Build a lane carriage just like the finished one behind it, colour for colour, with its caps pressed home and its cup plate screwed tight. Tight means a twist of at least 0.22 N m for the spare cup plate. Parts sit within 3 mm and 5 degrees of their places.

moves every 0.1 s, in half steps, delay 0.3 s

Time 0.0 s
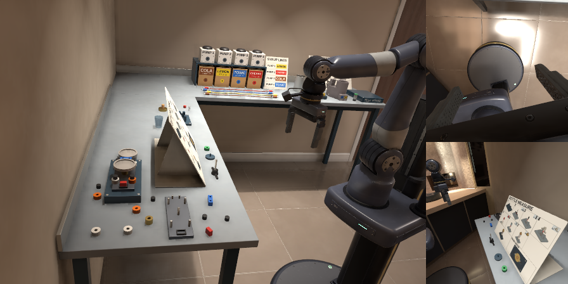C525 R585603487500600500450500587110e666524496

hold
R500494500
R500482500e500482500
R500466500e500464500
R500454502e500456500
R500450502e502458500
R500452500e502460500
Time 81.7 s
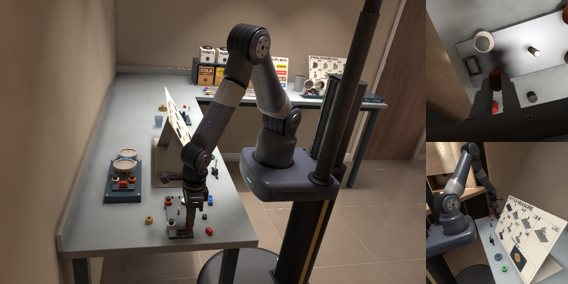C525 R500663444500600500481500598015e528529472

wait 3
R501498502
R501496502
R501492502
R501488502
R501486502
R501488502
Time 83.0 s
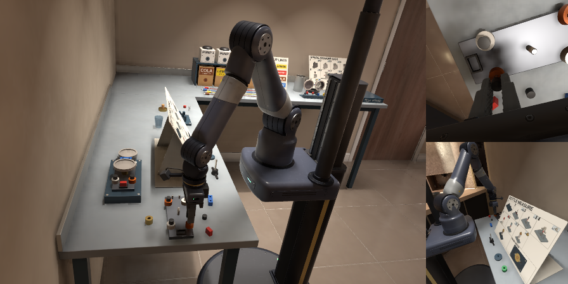C525 R500660444500600500481500598015e530527474

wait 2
R501500502
R501502502
R501504502
R501504502
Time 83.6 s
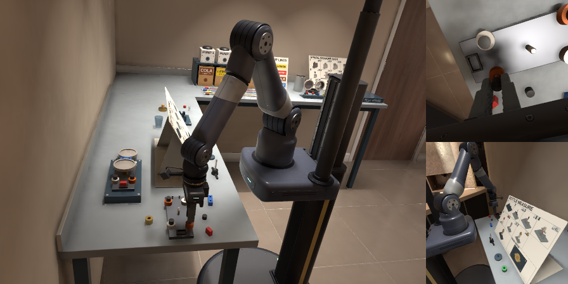C525 R500659444500600500481500598015e530527474

hold
R501502504
R501504504
R501504502
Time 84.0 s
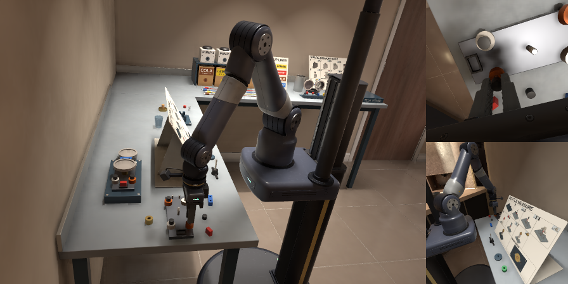C525 R500660444500600500481500598015e530528474

R501502502
R501502502
R501504502
R501504502
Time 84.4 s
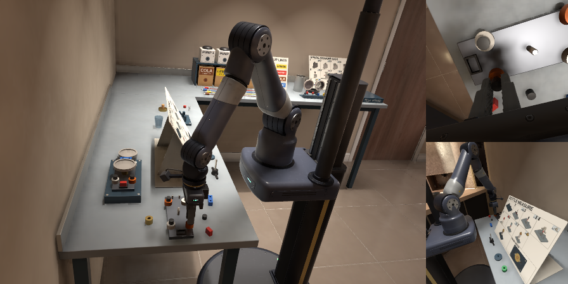C525 R500661444500600500481500598015e529528473

R501502502
R501502502
R501502502
R501502502
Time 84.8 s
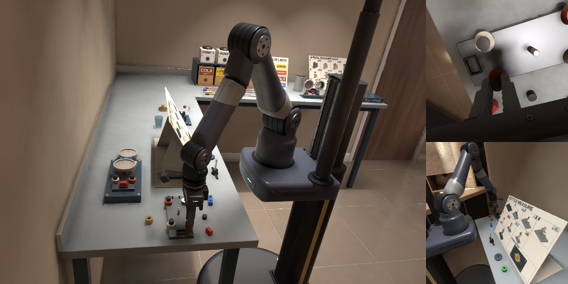C525 R500662444500600500481500598015e529529473

R501504502
R501504502
R501506502
hold
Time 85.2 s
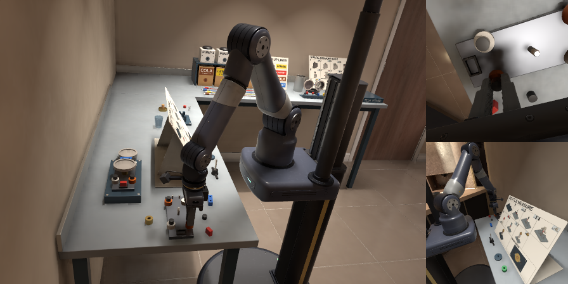C525 R500663444500600500481500598015e528529472

R501508502
R501508502
R501510502
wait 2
R501508502
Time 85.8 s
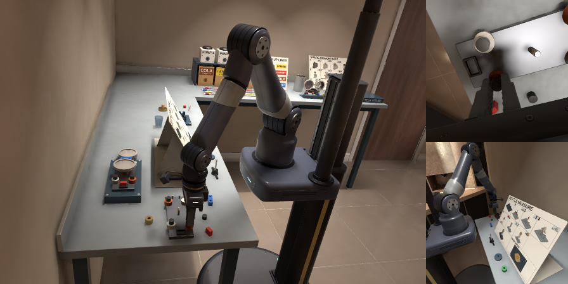C525 R500663444500600500481500598015e528530472

R501504502
R501500502
R501498502
R501496502
R503494501
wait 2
R501498504
hold
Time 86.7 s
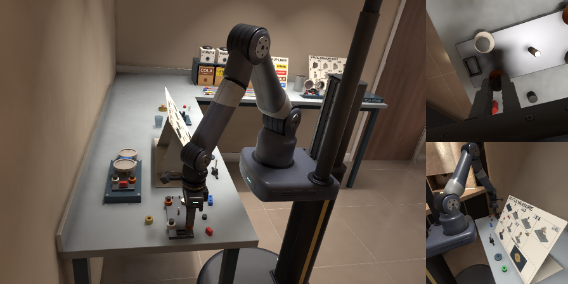C525 R500663444500600500481500598015e528529472

R501498502
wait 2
R501496502
R501494502
R501490502
R501486502
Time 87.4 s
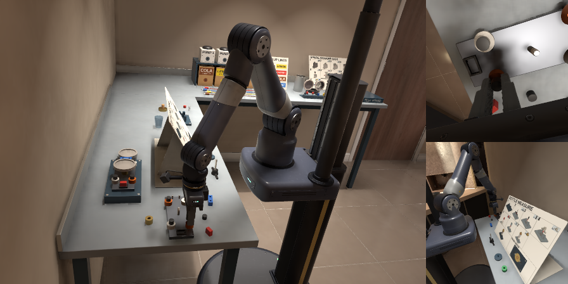C525 R500662444500600500481500598015e529529473

R501488502
R501492502
hold
hold
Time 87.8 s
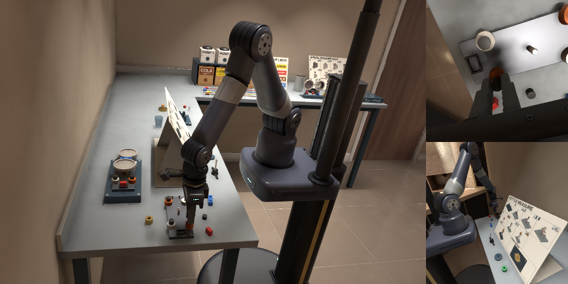C525 R500660444500600500481500598015e529528474

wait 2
R501500504
R501502504
hold
R501502502
R501504502
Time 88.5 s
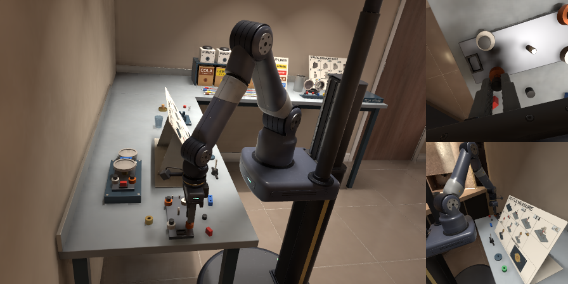C525 R500660444500600500481500598015e530527474

R501504502
R501504502
hold
R501502502
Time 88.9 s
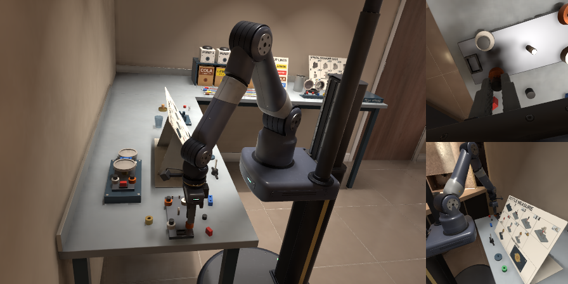C525 R500660444500600500481500598015e529528473

R501504502
R501504502
R501502502
R501502502
